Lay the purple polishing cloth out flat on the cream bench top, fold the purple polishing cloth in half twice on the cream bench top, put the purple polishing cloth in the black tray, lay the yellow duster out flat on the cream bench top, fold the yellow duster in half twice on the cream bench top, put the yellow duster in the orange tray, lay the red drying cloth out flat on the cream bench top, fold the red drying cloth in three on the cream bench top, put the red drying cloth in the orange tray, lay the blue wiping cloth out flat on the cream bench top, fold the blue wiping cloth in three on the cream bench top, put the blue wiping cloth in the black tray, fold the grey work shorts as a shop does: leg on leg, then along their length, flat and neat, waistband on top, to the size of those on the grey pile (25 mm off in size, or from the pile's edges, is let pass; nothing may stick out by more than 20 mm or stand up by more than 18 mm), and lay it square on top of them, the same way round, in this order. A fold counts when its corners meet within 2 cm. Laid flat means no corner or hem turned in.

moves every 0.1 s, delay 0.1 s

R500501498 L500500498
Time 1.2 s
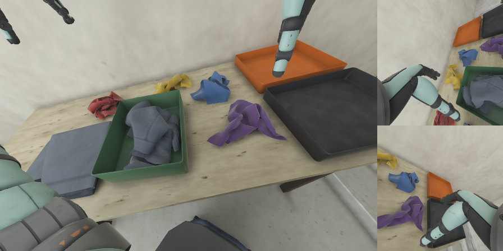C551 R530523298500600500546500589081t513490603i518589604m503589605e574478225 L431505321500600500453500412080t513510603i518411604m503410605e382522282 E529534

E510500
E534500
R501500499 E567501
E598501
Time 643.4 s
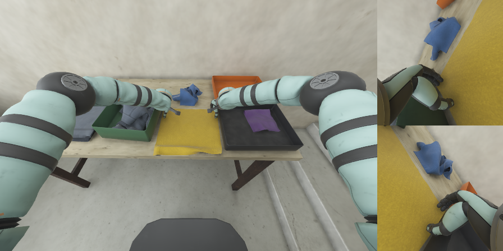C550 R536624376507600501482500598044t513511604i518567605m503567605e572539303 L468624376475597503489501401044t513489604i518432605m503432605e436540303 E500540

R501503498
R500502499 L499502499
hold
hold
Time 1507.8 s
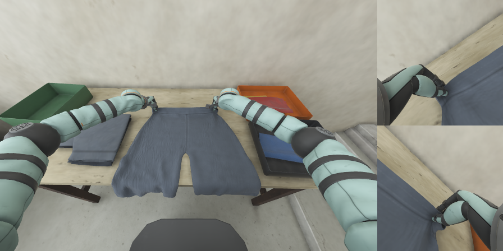C550 R535620382494599512504488599000t513532605i517542605m502538605e584573295 L454620382524596514505513401000t512467606i518457606m503457606e405566292 E500540

R501500508499500500500 L500501508499499500500
R501500508499500500500 L501501508499499500500
R500500508499501500500 L500500509
R499500508499501500500 L499500508499500500500
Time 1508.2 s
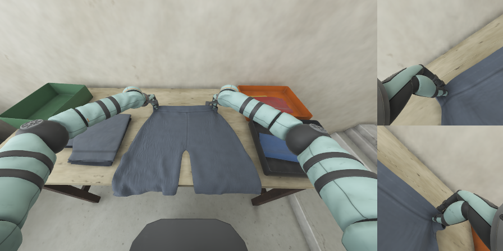C550 R535620386494599510504490599000t513532605i517542605m502538605e581572297 L454620386524596512507511401000t512467606i518457606m503457606e408566294 E500540

R500501506499500500500 L499501506
R501501504 L499501504499500501500
R501500502 L500500502
hold
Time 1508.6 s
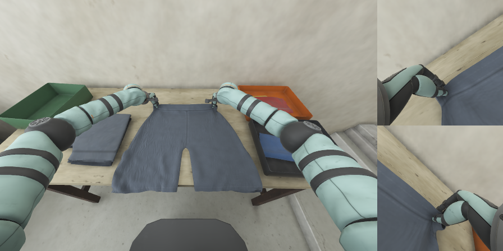C550 R535620388493599509504491600000t513532605i517542605m502538605e577572298 L454620389523597510506509401000t512467606i518457606m503457606e412566295 E500540

hold
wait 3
R500500500 L499500500
hold
hold
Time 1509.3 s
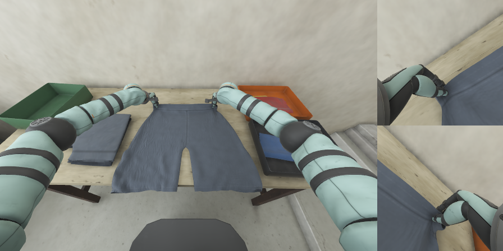C550 R535620389494599509504491600000t513532605i517542605m502538605e576571298 L454620389523597510506509401000t512467606i518457606m503457606e412566296 E500540

hold
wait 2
R501503500497501500500 L500503500498499501500
R500505501494501500500 L500505501495498502500
R500505502494502500500 L501505501494499502500
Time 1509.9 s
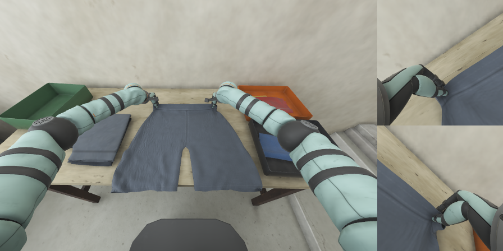C550 R535621389494600505505496600000t513532605i517542605m502538605e573571299 L454621389522597507508505400000t512467606i518457606m503457606e415566297 E500540

R500505501494502500500 L501505501494499503500
R500505501494501500500 L501505501494499503500
R500504501495501501500 L501505500494499503500
R500503500497501501500
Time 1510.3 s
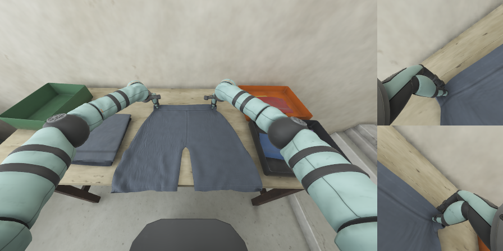C550 R535623390493600496507504600000t513532605i517543605m502538605e568570300 L454623390519598499509497400000t512467606i518457606m503457606e420565299 E500540

L500502499
hold
hold
R501500501 L500501501
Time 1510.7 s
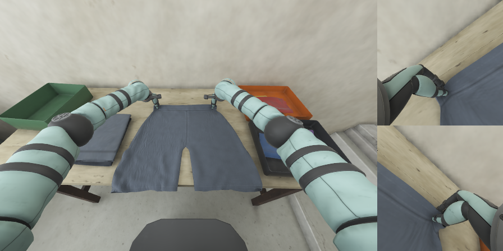C550 R535624390493600495508506600000t513532605i517543605m502538605e565569301 L454623390518598497509495401000t512467606i518457606m503457606e423565299 E500540

R501500503501500500500t502516494i500490496m501499499 L500500503501500500500t502482493i499511495m501503497
R501500503502500499500t500497499i501508501m500513501 L500500504502500500500t501502499i500493501m500489500
R500500503502500499500t500480500i500521501m500528501 L500500504502500500500t500521499i500477500m500475500
R500500504502500500500t499475500i499524500m501529500 L499500504502500500500t500527499i500475499m500479499
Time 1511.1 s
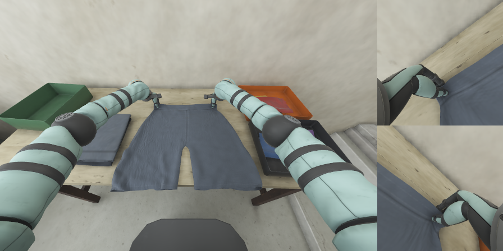C550 R535624392494600496508504600003t513531605i519547606m502546606e563569301 L454623392518598498509497400003t513468605i519453606m503451606e424566300 E500540

R500499504502500500500t500479499i499522498 L500499503502500501500t500524498i499479498m500483498
R501499503502500500500t500490499i499512499m501509499 L500499503502500501500t500511499i499490499
R501499502502500500500i500505499 L500499503502500500500m500496500
Ri500501500
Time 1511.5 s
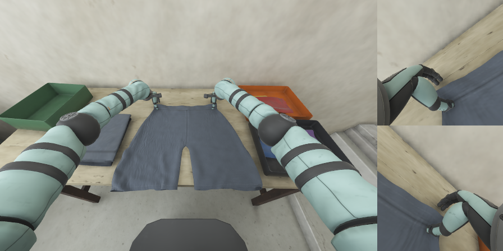C550 R536623394493600499508502600050t513508604i518571605m503571605e560568301 L453623394517599501509499400050t513492604i518429605m503430605e427566300 E500540

L500500499
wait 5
L501500498
hold
hold
hold
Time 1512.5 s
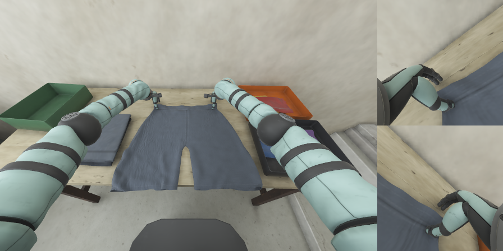C550 R536623394493600499508501600051t513507604i518571605m503571605e560567301 L453623394517598501509500400051t513493604i518428605m503429605e428566300 E500540

R500497498501500500500 L500497498501500500500
R500494499502500500500 L499494499502500500500
R500492499503500500500 L499492500503500500500
R501490500504500499500 L498490501504499501500
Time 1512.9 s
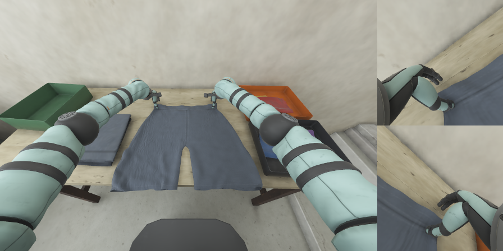C550 R535621395493600501508499600051t513507604i518571605m503571605e561567301 L453621395517598503509502400051t513493604i518428605m503429605e426565300 E500540

R501488500505500499500 L499489501504499501500
R501487499505500500500 L498489500504500500500
R504487495504499501500 L495488495504501500500
R508486490505498502500e531498495 L492486489505502500500e472490493
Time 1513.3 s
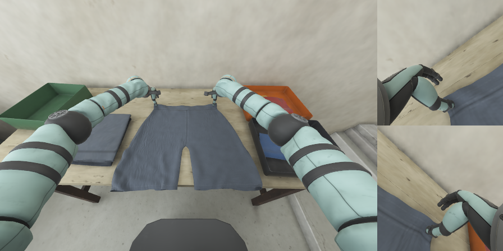C550 R536616395494599508507492599051t513507604i518571605m503571605e567567301 L452616396516598510509508401051t513493604i518428605m503429605e422563299 E500540

R511485484505496503500 L490485483505504500500
R513484479505494504500 L488485478505505500500
R514484478505494504500 L487485477505505499500
R514485479505494504500 L487484478505506499500
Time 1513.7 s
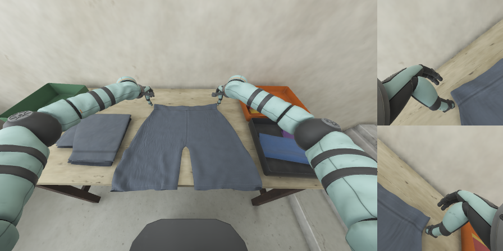C550 R541609389490598516502484599051t513507604i518571605m503571605e584567297 L447609389516597517504517401051t513493604i518428605m503429605e407559295 E500540

R513485479505494504500 L487484479505506500500
R513486479505495503500 L488485480505505500500
R511489482504496503500 L490489482504504500500
R507493487502496502500 L493492487503503499500
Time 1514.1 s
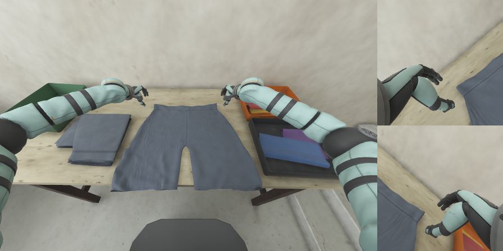C550 R546602380484596523495476597051t513507604i518571605m503571605e600567290 L442602380518596524496525403051t513493604i518428605m503429605e394556286 E500540

R503497494 L496496493
R501499498500500501500
hold
hold
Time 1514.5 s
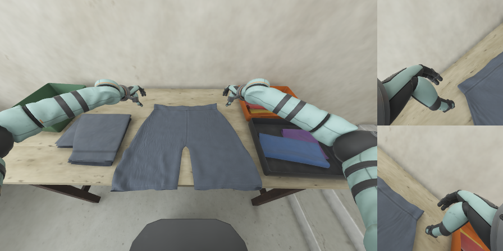C550 R548601378481595524493474596051t513507604i518571605m503571605e604566287 L441601378519595525495526404051t513493604i518428605m503429605e390555283 E500540

hold
hold
R500501500
hold
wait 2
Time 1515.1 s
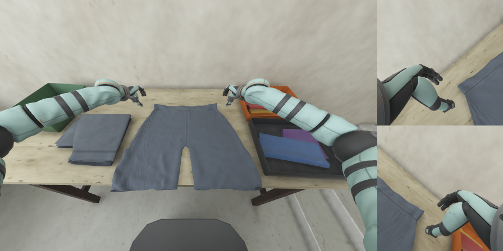C550 R548601378481595524493475596051t513507604i518571605m503571605e604566287 L441601378519595525495526404051t513493604i518428605m503429605e390555283 E500540

B500502497
B499506487
B498512473
B498519459
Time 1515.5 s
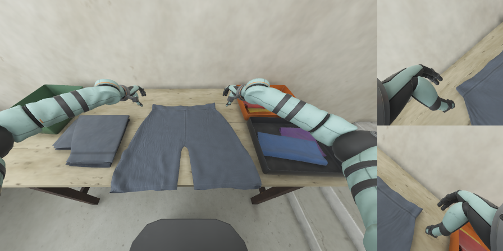C550 R547601378481595524493475596051t513507604i518571605m503571605e603566288 L440601378519595525495526404051t513493604i518428605m503429605e389555282 E500540

B497524448
B496528439
B496531433
R500500499 B497533429
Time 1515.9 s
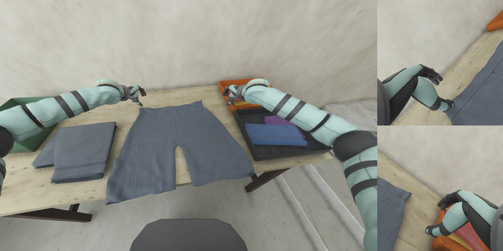C550 R547601378481595524493474596051t513507604i518571605m503571605e603566290 L441601378519595525495526404051t513493604i518428605m503429605e389555281 E500540

B497533428
B497532431
B497529436
B497525444
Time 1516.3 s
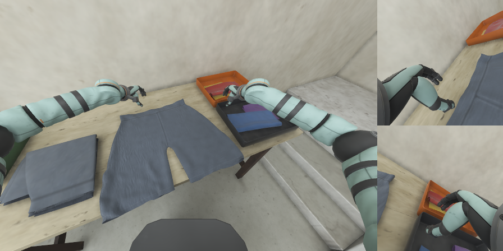C550 R548601378481595524493475596051t513507604i518571605m503571605e603566290 L441601378519595525495526404051t513493604i518428605m503429605e390555281 E500540

B497520456
B498515469
B499508482
hold
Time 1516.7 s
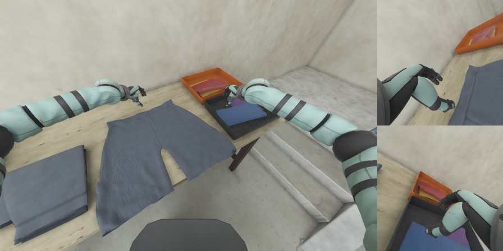C550 R548601378481595524493474596051t513507604i518571605m503571605e604566288 L441601378519595525495526404051t513493604i518428605m503429605e390555283 E500540

hold
hold
hold
hold
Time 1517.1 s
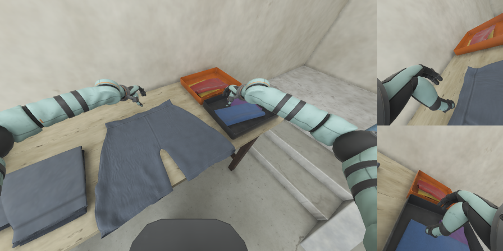C550 R547601378481595524493475596051t513507604i518571605m503571605e603566287 L441601378519595525495526404051t513493604i518428605m503429605e389555283 E500540

R500500495501497499500t500495500i500505500m500505500 L502501500501501502500t500504500i500496500m500495500
R501500491502492499500 L505501501501502504500t500505500i500495500m500494500
R502500487504488498500 L507501503501503506500
R503500484505485497500 L508502504502504507500
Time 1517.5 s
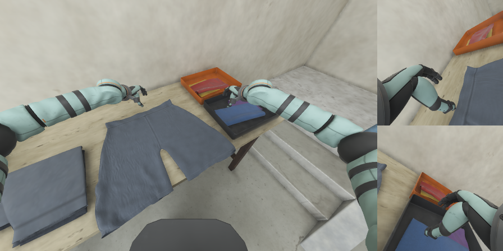C550 R548601376481595525485472595059t513503604i518576605m503575605e606566285 L442601379516595525491527404059t513496604i518424605m503424605e391555284 E500540

R503499484505484497500 L509502504502504508500
R502498484504484497500 L508502504502504508500
R502499483504483497500 L508502504502504508500
R502500483504483497500 L509502504502504508500
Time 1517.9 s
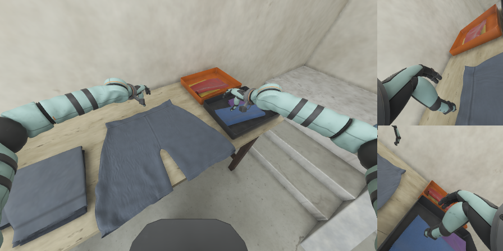C550 R549600369479594527461467586061t513503604i518576605m503576605e612564280 L445602381506596527482528406061t513497604i518424605m503423605e394555287 E500540

R502499483504484497500 L509502504502504509500
R502499483504484497500 L509502504502504509500
R502499483505483498500 L509502504503504508500
R501499483505483498500 L509503504503504508500
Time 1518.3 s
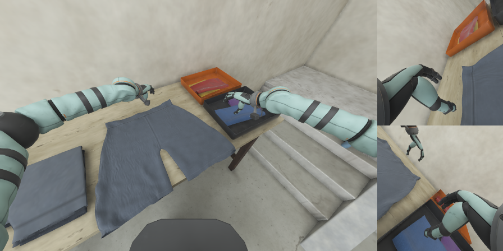C550 R550599362477593528440464571061t513503604i518576605m503576605e617559276 L449603383495595530472527408061t513497604i518424605m503423605e399556290 E500540

R502499483504483497500 L508503504502504508500
R502499483504483497500 L508503504502504508500
R502499484505484497500 L508502504502504508500
R501500483505484497500 L509502504502504508500
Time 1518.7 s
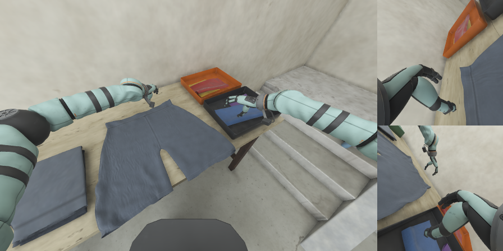C550 R551599355474592529423462551061t513503604i518576605m503576605e620561272 L452604386485593533463526411061t513497604i518424605m503423605e403556293 E500540

R500502482504483497500 L509503505501505508500
R500504482503483498500 L510504505501506507500
R499507482503483498500 L511505505500507506500
R497511481502483498500 L511506505498507506500
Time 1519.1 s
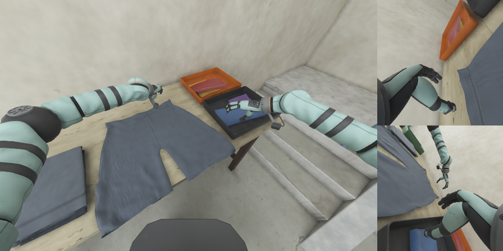C550 R551599348471591528411463527061t513503604i518576605m503576605e621566268 L456605389478590536453523415061t513497604i518424605m503423605e408556296 E500540

R497512479502483498500e498507500 L513506505498508506500
R498511479502483498500 L514506505498509506500
R498510480502483498500 L513506505498508506500
R498510480501483498500 L512507505498508506500
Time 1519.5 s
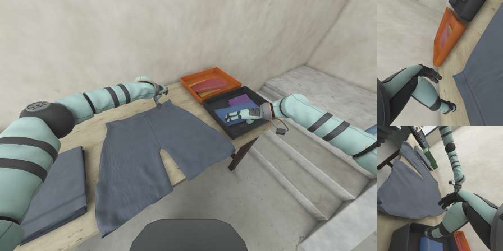C550 R550604339467591523406465501061t513503604i518576605m503576605e621569267 L462608391474589536441515421061t513497604i518424605m503423605e416556299 E500540

R498511480502483498500 L513507505498508506500
R497512480502482498500 L513506505498508506500
R497512480502483498500 L513506505498508506500
R497511481502484498500 L512507505498508505500
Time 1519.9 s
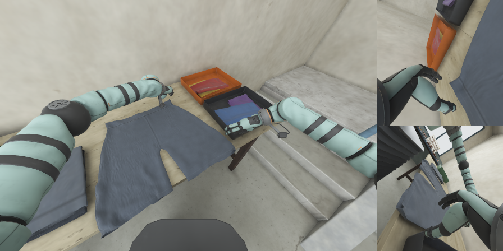C550 R549609330464592517408468475061t513503604i518576605m503576605e619572267 L468611394470588537430506428061t513497604i518424605m503423605e425556302 E500540

R498508484501486498500 L510506503499507504500
R498506489500490498500 L506504502499505504500
R499504494500495499500
L501500499
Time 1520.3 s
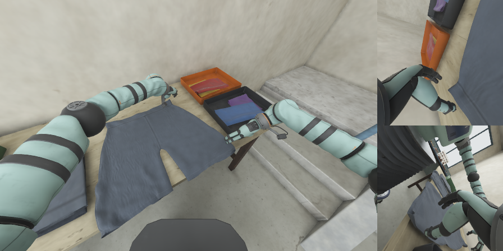C550 R548612324463592512414471458061t513503604i518576605m503576605e618574268 L472613396468587537424499435061t513497604i518424605m503423605e433558303 E500540

hold
R499500499
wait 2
L499501499
hold
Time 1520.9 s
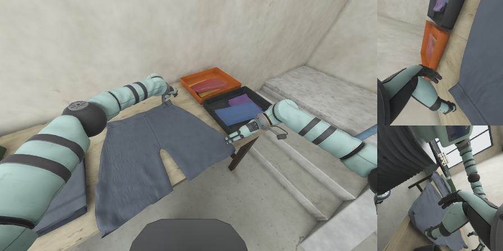C550 R548612324463592512414471458061t513503604i518576605m503576605e618574268 L472613396468587537424499435061t513497604i518424605m503423605e434558303 E500540

hold
L499500498
hold
hold
R500505500499499495500t500506500i500494500m500494500 L500504501499501500500t500494500i500506500m500506500
